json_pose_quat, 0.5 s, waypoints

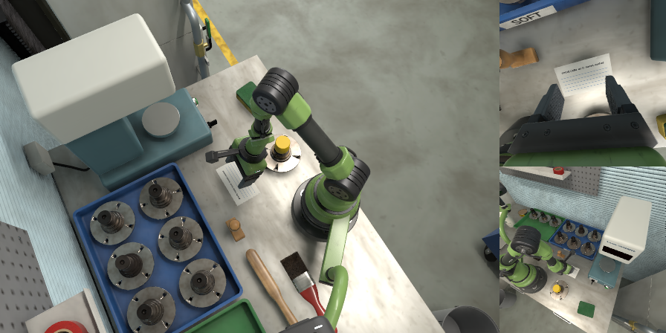R 248 -21 82, 25 22 -94, 66 -75 0, 70. Camera 130 308 1032, 9 -34 -93, -96 -27 0
{"arm": {"position": [0.248, -0.021, 0.082], "rotation": [0.060, -0.921, -0.349, -0.160], "gripper": 0.070}}

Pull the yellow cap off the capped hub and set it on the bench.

{"arm": {"position": [0.174, -0.116, 0.142], "rotation": [0.159, -0.789, -0.545, -0.236]}}
